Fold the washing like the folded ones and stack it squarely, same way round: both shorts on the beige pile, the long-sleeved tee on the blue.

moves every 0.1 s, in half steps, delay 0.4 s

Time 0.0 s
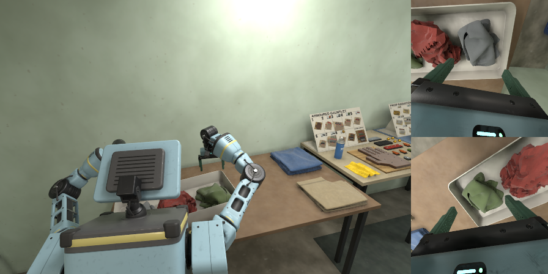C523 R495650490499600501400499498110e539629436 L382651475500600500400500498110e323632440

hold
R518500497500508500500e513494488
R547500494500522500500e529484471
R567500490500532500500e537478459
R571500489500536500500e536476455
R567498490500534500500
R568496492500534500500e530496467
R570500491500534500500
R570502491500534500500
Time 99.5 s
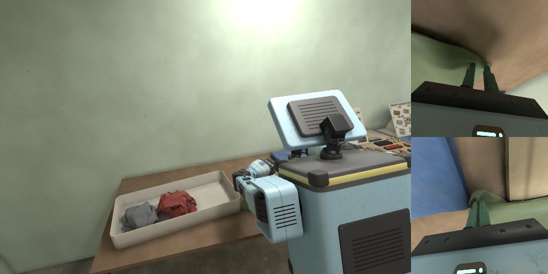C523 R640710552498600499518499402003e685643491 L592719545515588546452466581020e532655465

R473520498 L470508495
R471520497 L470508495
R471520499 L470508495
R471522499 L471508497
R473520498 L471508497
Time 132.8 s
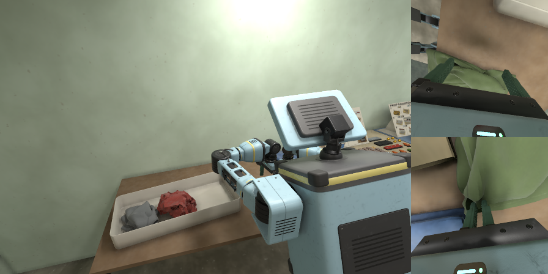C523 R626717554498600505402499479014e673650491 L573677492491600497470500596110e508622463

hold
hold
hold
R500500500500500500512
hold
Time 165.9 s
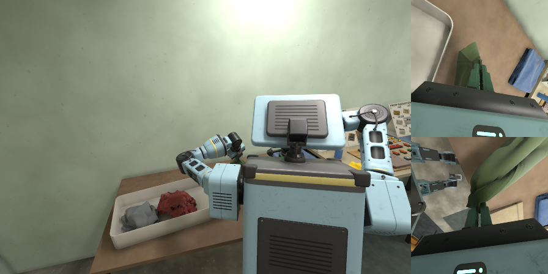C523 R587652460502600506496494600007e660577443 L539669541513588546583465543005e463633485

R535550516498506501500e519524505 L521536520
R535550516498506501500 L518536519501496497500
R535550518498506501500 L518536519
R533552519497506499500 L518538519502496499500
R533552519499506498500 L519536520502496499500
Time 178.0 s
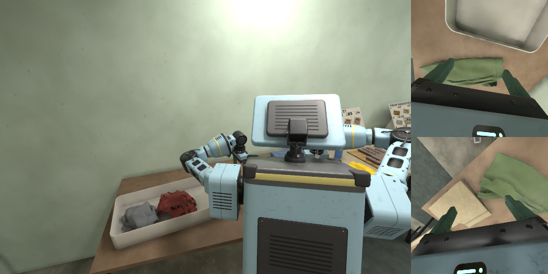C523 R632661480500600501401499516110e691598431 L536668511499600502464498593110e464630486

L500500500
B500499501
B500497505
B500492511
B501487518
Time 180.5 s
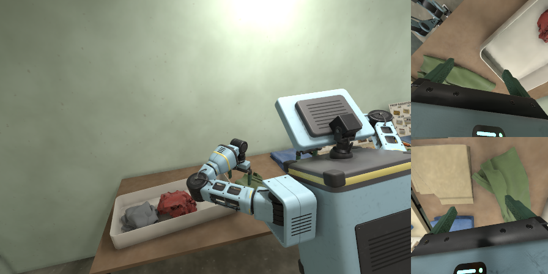C523 R631660502499600501408499461110e707598490 L532667480499600500420499560110e483629423

hold
hold
hold
R495508504500484500500 L501502502500504500500
R489516509500470500500 L500506506500510500500
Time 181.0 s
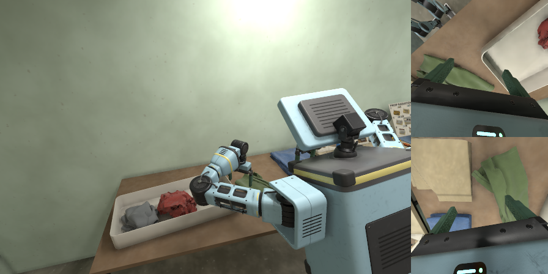C523 R630660503499600501409499458110e707598493 L532667478499600500418499558110e484629420

R484518513500464500500 L499508507500512500500
R484518513500464500500 L499506507500512500500
R486518512500464500500 L500506506500510500500
R486516512500462500500 L500508506500510500500
R486516514500462500500e485506506 L499506507500512500500
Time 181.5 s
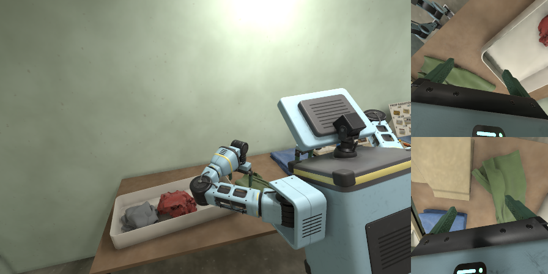C523 R628663505499600500418499443110e705600494 L532668479499600500422499562110e485630421

R486518512500464500500 L499506507500512500500
R486518512500464500500 L500506506500512500500
R487518512500464500500 L500508506500510500500
R486516512500464500500 L500504506500510500500
R486516512500464500500 L500506506500512500500
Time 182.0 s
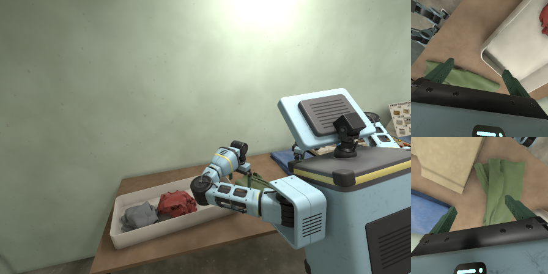C523 R625667508499600500442499418110e701603497 L532669481499600500429499570110e485630422

R486516512502464499500 L499506507500512500500
R486516512502464499500 L499506507500510500500
R485516510500464500500 L500506506500510500500
R485518510500464500500e484508504 L500506506500512500500
R486518512501464502500 L501506508500512500500
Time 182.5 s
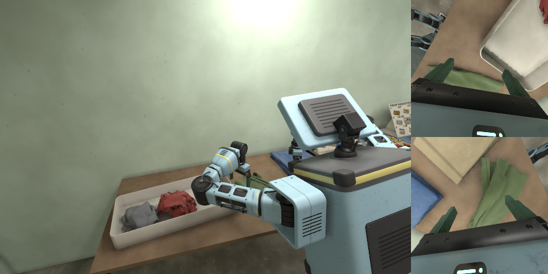C523 R621672512499600500473499404110e696607499 L532671483500600500436500577110e486631423

R486516514501464502500 L501506508500510500500
R487518512500462500500 L500508506500510500500
R487518512500462500500 L500506506502512499500
R487518512500464500500 L500504506500512500500
R488518513500464500500e484508504 L500504506500510500500
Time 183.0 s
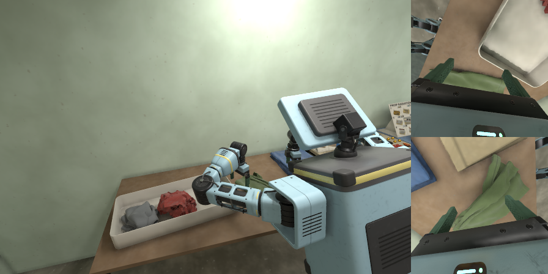C523 R617677515499600500507500400110e692611500 L532673485500600500445500583110e487632424

R486518514500464500500 L499504507500510500500
R487518512500466500500 L499504507500510500500
R491508506502480499500 L500500504500508500500
hold
R500500500500500500500
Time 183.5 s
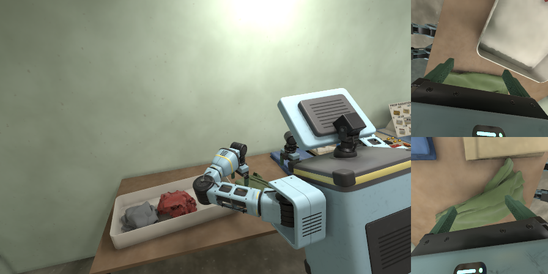C523 R614682518500600499541499409110e688614501 L532674486500600500453500589110e487633425

hold
hold
B501500500
B509499500
B522498500
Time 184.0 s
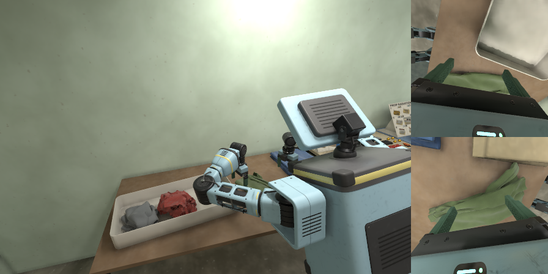C523 R613683519500600499549499413110e686615501 L532674487500600500457500590110e487633426

B531497500
B529497500
B516499500
hold
hold
hold
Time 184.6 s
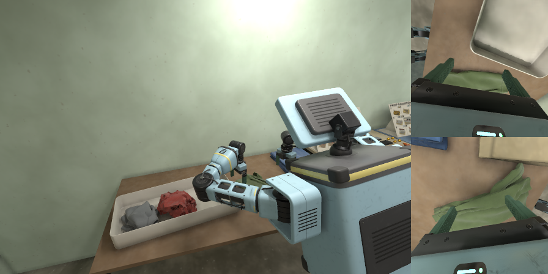C523 R611683529500600499549499413110e684615512 L530675496500600500457500590110e485633436

R500504504
hold
hold
hold
hold
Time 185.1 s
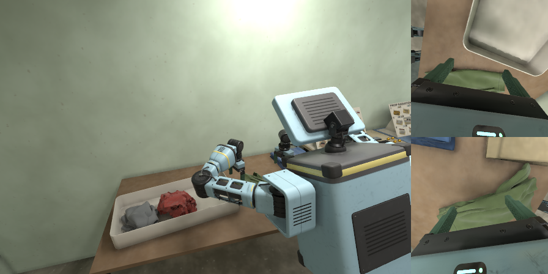C523 R610683530500600499549499413110e684615513 L529674498500600500457500590110e485633437

hold
R497504486500516500497 L501504508500500500497
R495504472500532500504 L502508514500500500494
R495506465500538500500 L503512518500498500500
R494506468500538500497 L503512518500498500497
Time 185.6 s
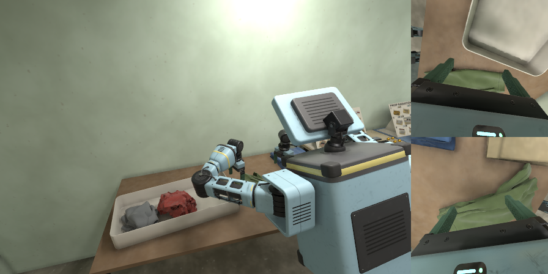C523 R610683530500600499549499413110e684615513 L529674498500600500457500590110e485633437

R494506468500538500500 L503510518
R495504465500538500497e497492499 L504510520500498500497
R495504465500540500500 L506510519
R494504468500540500497 L505508517500498500497
R494506468498538501500 L503510518
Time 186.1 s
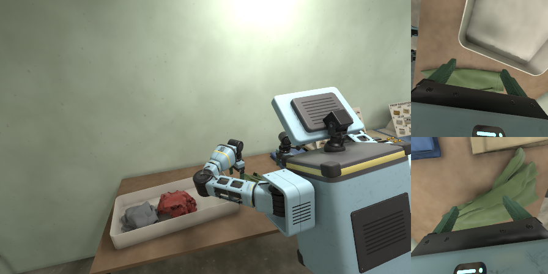C523 R609684523500600500521500402101e684615513 L530677502500600500456500590101e487634440

R495506467498538501497 L501508519502500499497
R495504467500538500500e494492500 L503508518
R495504467500538500497 L506508519500498500497
R494504468500538500500 L506510519
R494504470500538500497 L503506518501498502497
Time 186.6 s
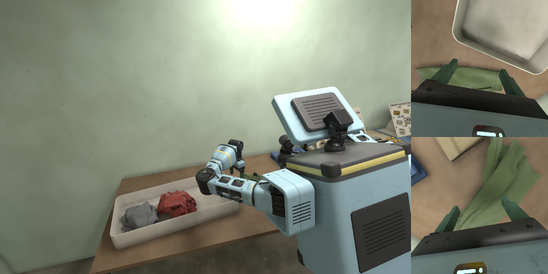C523 R607685514499600499485499401092e683614513 L531679507500600500455500589092e490635444

R495504467500538500500 L503510518
R495506467500540500497 L503510518500500500497
R493506466500540500500 L503510518
R493506466498538501497e487494499 L503510518502498499497
R495504465498538501500 L503510518
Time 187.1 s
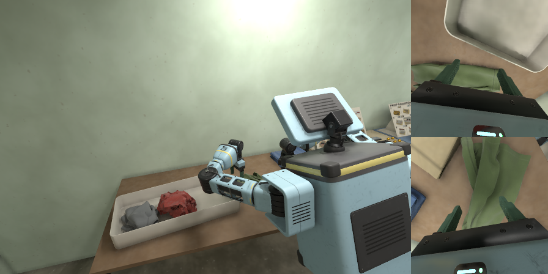C523 R606687506499600500451500413086e680613513 L532682512500600500454500589086e493636448

R495504467500538500497 L505510517500498500496
R494506470500538500500 L506512515
R493508473500538500496 L506510515500500500497
R491510471500538500500 L507512517
R490510470500538500497 L507514517500498500496
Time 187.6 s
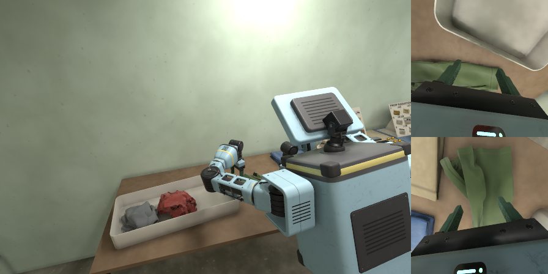C523 R604688497499600500423499436077e677613513 L533684517500600500453500588076e496637451

R490510470500536500500 L507512517
R490510470500536500496e478498498 L509510516500500500497
R493510471500538500500 L509512516
R493508473500538500497 L507512517500498500496
R493510473500536500500 L507512517
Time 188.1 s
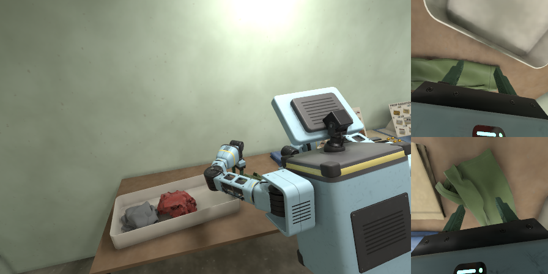C523 R602690489499600501406500467070e671614513 L535687522500600500452500588069e500639454

R492508475500536500496 L507510519503498501497
R490508474500538500500 L507510517
R490510474501538502497 L505510517500500500496
R491510471501536502500e479502496 L507512517
R493510473498536501496 L507512517500498500497
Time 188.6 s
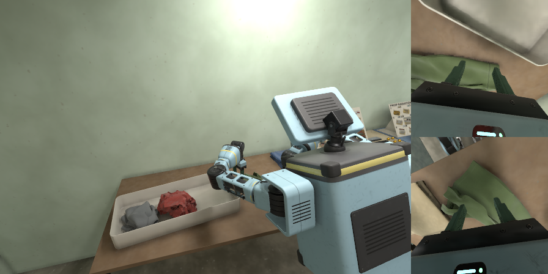C523 R600693481500600501400500500059e666615512 L537691526500600500451500587059e504640457

R491510473498538501500 L504512516
R491512473500538500497 L504516516500498500496
R491508473500538500500 L504512516
R492508475500534500500 L506510515
R494504485500522500500e489526500 L504508509
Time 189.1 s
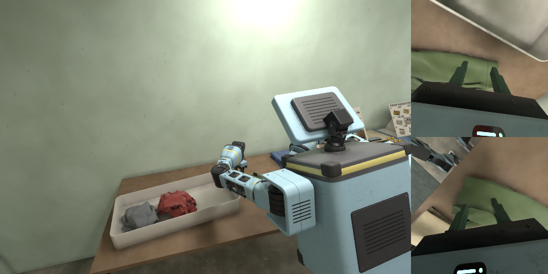C523 R597695474500600501406499535052e660617511 L539693531500600500450500587052e508640460

R498502494e504548505
Re515562505
R500498500e515564500
Re512566497
Re511568496
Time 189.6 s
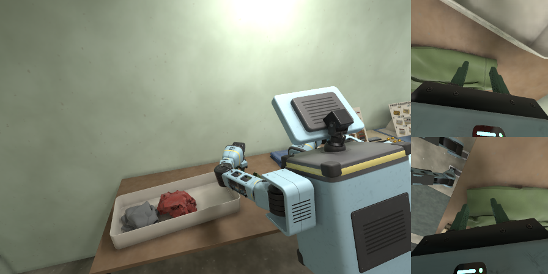C523 R595697469500600501419499559049e657623511 L540697534500600500450500586048e511642463

R499502496500504500496e506560493 L501502502500500500497
R495504487500518500500e495558487 L502504510
R494508479500526500500e490580476 L505510513
R495506487500518500500e494564479
R499502496
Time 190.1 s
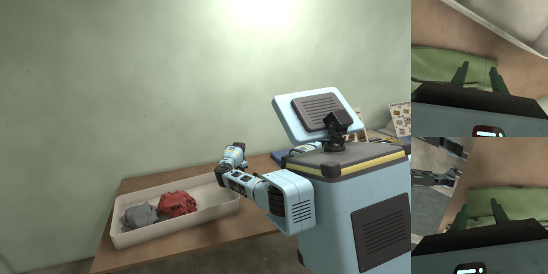C523 R595697469500600501419499559048e660640511 L540696534500600500450500586048e511642463

hold
hold
hold
hold
R504534505 L504534499
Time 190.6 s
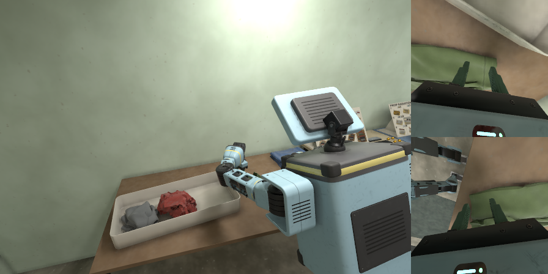C523 R594698466500600501428500569045e659651507 L540698536500600500450500586045e513642464

R506566510 L507566495500498500503
R507582512 L509584494e509534496
R505576513 L505574496500500500496
R506562509 L501558497
R503542503 L500540500
R500534500 L500532500
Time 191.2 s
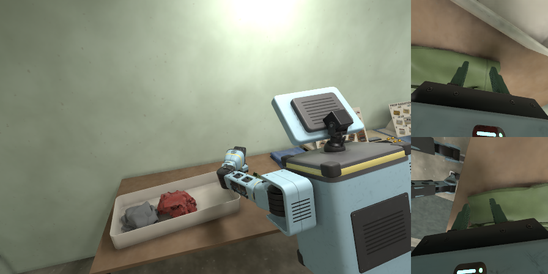C523 R595710468500600500428500569045e662657506 L542709535500600500449500586048e515647463

R500530500e500508496 L500530500
R500520500500500500497 L498516501
R500508500500500500496
L500506500
R500504500500500500503
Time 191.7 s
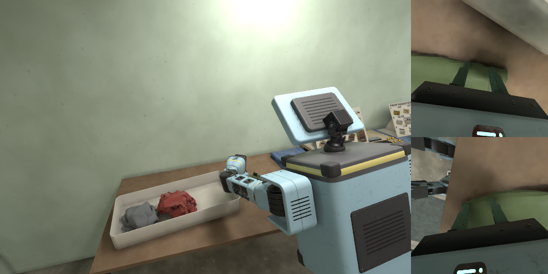C523 R596722469500600500428500569045e664662504 L542721535500600500449500586044e518652463

L500504500500500500500
hold
hold
R500502500500500500494 L499504498500500500494
R498502501
R497504503500500500490 L501504497500500500490
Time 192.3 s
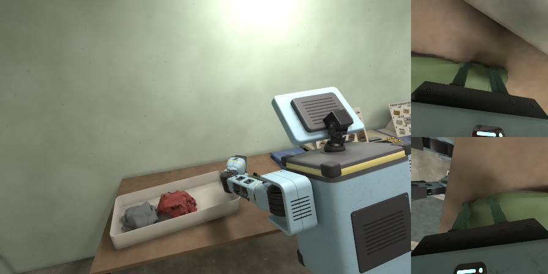C523 R596722469500600501428499569044e664662504 L542721535500600500449500586044e518652463

R497502503 L502504495
R497502503500500500494 L502504495497500499490
R495504504 L502504495
R495504504500500500493 L504504494498500501495
hold
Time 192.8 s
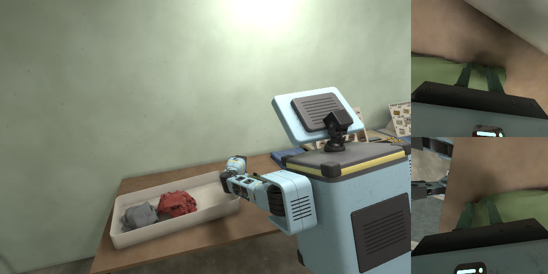C523 R595722469500600501428500569031e664662504 L542721535500600501449499586034e517652463

R497502503500500500493 L502504495499500498493
L502504495499500498500
R495504504500502500495 L502502495500500500495
R495504504 L502502495498500501500
R495504504500500500495 L502502495498500501495
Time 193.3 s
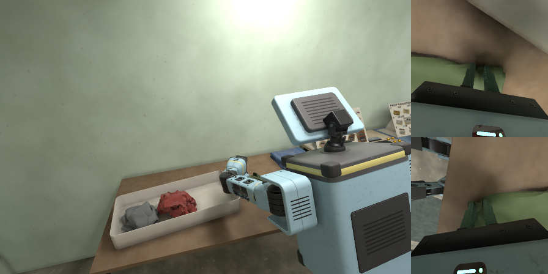C523 R595722469500600501428500569014e664662504 L542721534499600501449499586014e517653462

R498504505501500502495 L502502495
R498504505 L502502495
R499504503500500500500
hold
R499504503500500500490
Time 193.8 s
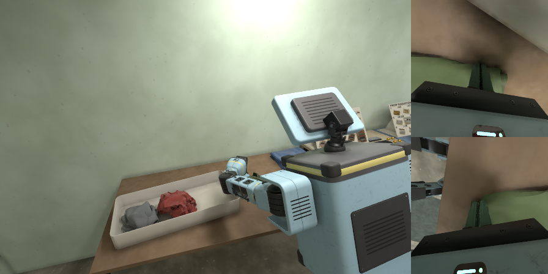C523 R594722470500600501428500569005e663662504 L543721532499600500449499586003e516653462

hold
hold
hold
L499500503499500498514
L497496503500500500518
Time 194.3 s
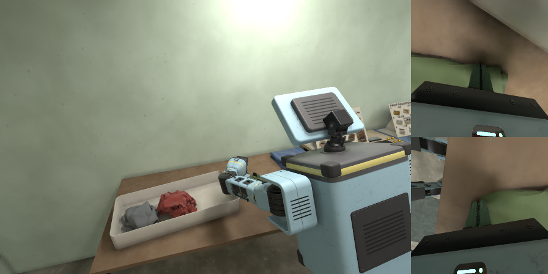C523 R594722471500600501428499569005e663662504 L543721532499600500449499586003e516653462

L498494505500500500500
L500490504500500500513
L502478506
L503466507500500500513
L501458508
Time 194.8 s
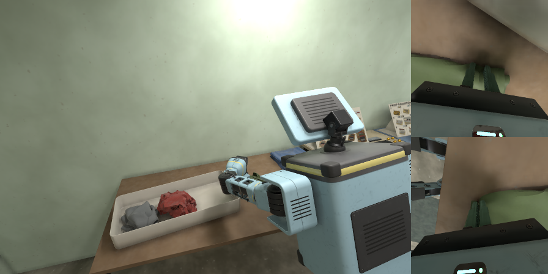C523 R594722471500600501428499569005e663662504 L543720532500600500449500586021e516653462

L502460510
L509480511
L517504515
L513522510
L503530503
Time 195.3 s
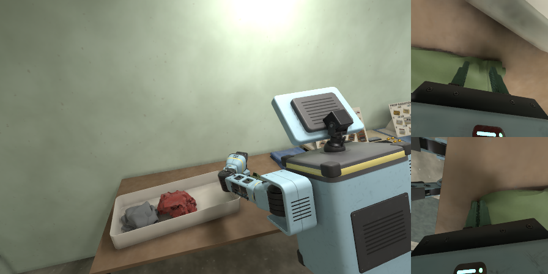C523 R594722471500600501428499569005e663662504 L544712534500600500449500586047e515649463

L500530500
L500530500
L500530500
L501528502
L501518502
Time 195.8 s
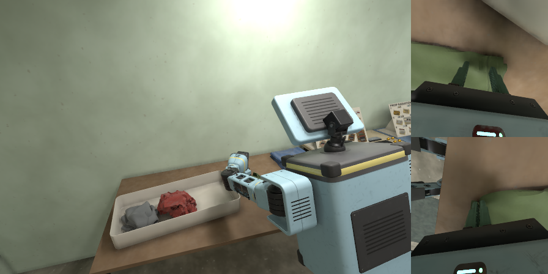C523 R594722471500600501428499569005e663662504 L546716536500600500449500586047e520651465

hold
hold
L499508498500500500493
hold
L500508496497500499490e501496502
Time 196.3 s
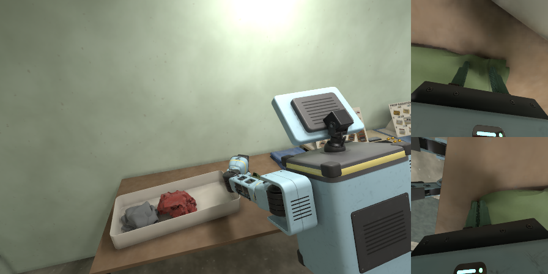C523 R594722471500600501428499569005e663662504 L546721536500600501449499586046e521653465

L502508495
L502510495497500499494
hold
L502510495497500499492
L503510492
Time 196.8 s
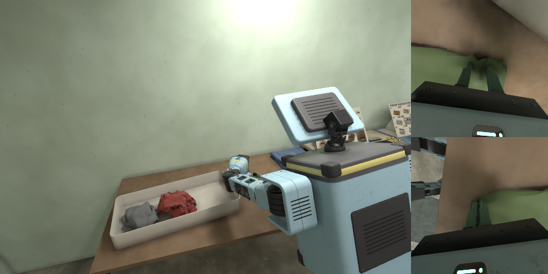C523 R594722471500600501428499569005e663662504 L546721536500600501449499586033e521652465

L503510492497500499492
L503510492
L501510493498502501494
L501510493
L501510493497500499495
